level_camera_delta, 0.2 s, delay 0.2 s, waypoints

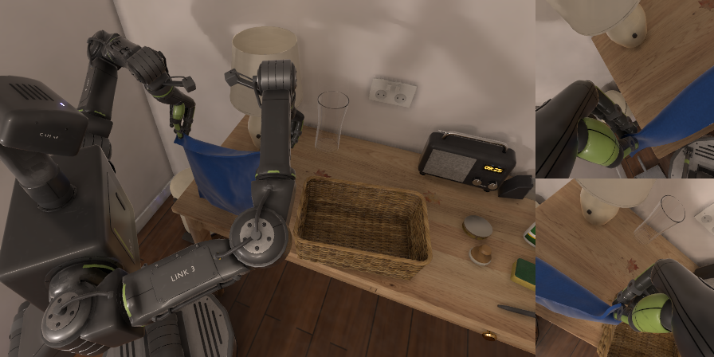R 2 526 600, -16 97 -21, 35 25 90, 0, tips 15 43 125, 22 54 127, 3 48 126, -13 47 121, -28 49 109. L -249 568 707, -12 95 -27, -39 -30 -87, 0, tips 15 -32 124, 21 -48 125, 5 -47 125, -13 -47 122, -28 -49 109. Camera 863, -2 73 68, 100 3 0

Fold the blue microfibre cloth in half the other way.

R500500500500500500500t505542474i496474487m503487492r500500500l500501500 L500500500500500500499t505460479i497522488m500511494r500500500l500499500
